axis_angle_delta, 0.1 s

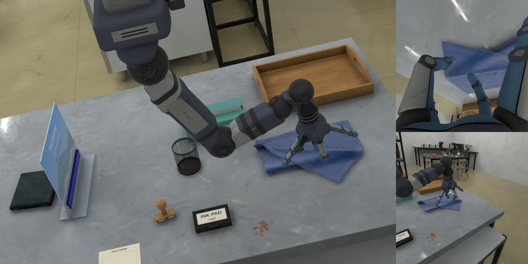R 427 20 87, 17 2 -99, -9 100 0, 39, tips 0 -27 146, 115 0 129, 0 27 146, -115 0 129. Base. Camera 119 -1269 1320, -2 78 -63, 98 -12 -18

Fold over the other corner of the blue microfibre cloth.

position: 2.2 -2.4 -0.5; rotation: -0.05 0.74 -0.67 7.6; gripper: 3.9; thumb: 0.0 -0.1 0.0; index: -0.1 0.0 0.0; middle: 0.0 0.0 0.0; ring: 0.0 0.0 0.0
base: 0.0 0.0 0.0
